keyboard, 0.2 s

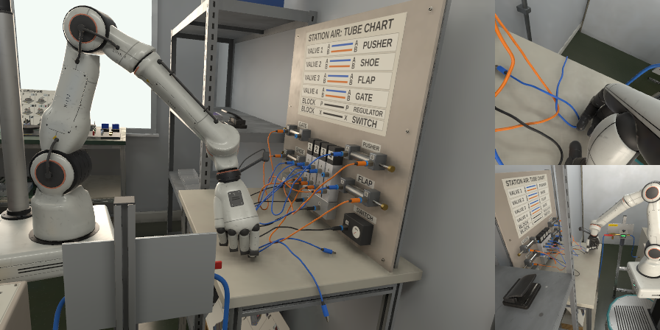R 34 443 859, 12 93 36, 26 32 -91, 10, tips 24 44 155, 25 89 157, 9 62 105, -14 57 94, -30 55 85. Base. Camera 1311, 2 24 97, 100 -8 0

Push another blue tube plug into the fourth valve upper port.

> a20 f1 w7 e1
